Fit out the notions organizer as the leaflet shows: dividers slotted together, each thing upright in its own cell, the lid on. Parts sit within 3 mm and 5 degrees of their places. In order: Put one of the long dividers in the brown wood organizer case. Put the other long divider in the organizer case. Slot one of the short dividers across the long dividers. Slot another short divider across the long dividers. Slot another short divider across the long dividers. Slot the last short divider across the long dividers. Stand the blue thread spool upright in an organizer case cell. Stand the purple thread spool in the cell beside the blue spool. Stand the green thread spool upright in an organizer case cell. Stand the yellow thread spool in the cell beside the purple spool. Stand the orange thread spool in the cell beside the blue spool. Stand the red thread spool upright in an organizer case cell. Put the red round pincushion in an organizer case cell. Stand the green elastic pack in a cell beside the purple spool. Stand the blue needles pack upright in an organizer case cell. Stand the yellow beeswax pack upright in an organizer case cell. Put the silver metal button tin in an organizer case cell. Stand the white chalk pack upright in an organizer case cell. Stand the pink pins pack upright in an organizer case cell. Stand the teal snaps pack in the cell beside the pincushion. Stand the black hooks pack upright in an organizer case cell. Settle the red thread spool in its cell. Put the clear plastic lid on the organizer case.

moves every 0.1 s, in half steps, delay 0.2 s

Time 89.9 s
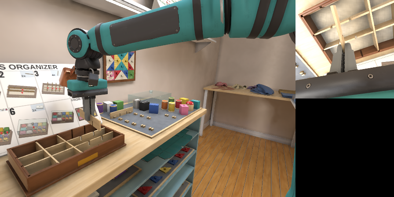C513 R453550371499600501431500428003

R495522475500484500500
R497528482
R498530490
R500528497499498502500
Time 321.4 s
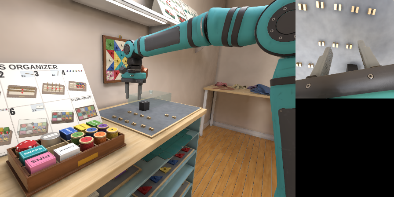C513 R486547445499600500407499536052

R548498620501534498500
R548502618501532498500
R541514604501528498500
R533528582500522500500
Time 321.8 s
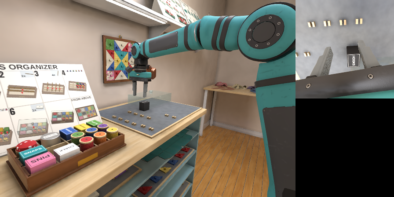C513 R494547465500600500416500554052

R522536552502514501500
R512540526
R505528509
hold
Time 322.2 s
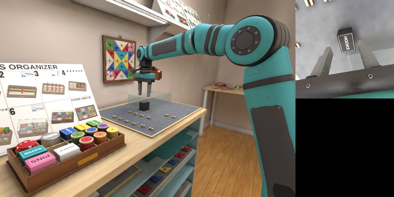C513 R498551475500600500421500561052

hold
hold
hold
hold
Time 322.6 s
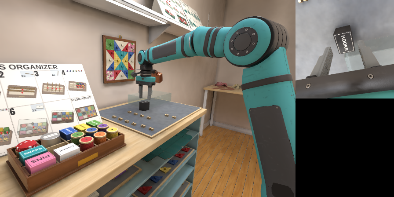C513 R498554476500600500421500562052

hold
R501496496
R499496494
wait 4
R503502497
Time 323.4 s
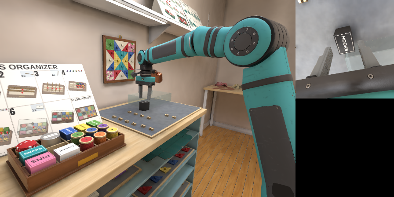C513 R498554476500600500421500562052

R503510497
R503520497
R501528498
R501528498
R501524498
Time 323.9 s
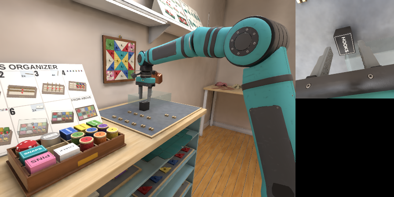C513 R498556476500600500421499562052

R501514498
hold
hold
R500498497
